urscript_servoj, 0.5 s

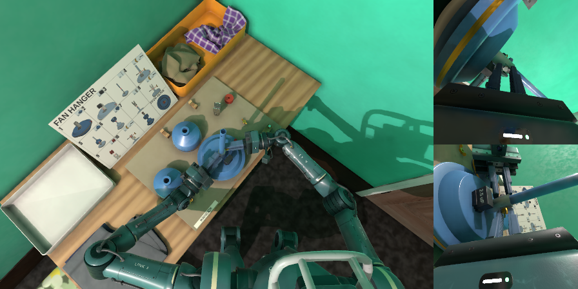R joints 60 -3 -61 50 -49 59 12, 500 203 116, -22 97 -11, 10 14 99, 12. L joints 48 83 -86 123 83 30 104, 455 237 117, 81 -59 1, 30 42 85, 18. Torso joints 295. Base. Camera 210 221 1059, 30 2 -95, 8 -100 0
servoj([1.0390, -0.0438, -1.0728, 0.8713, -0.8591, 1.0231, 0.2038]) # right
rq_move(228) # right
servoj([0.8452, 1.4564, -1.5022, 2.1419, 1.4504, 0.5213, 1.8205]) # left
rq_move(214) # left
set_torso([0.295])
set_base([0.000, 0.000, 0.0000])

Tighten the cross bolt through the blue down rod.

rq_move(255) # right
servoj([0.8409, 1.4587, -1.4935, 2.1426, 1.4449, 0.5148, 2.2170]) # left
set_base([0.000, 0.000, 0.0003])
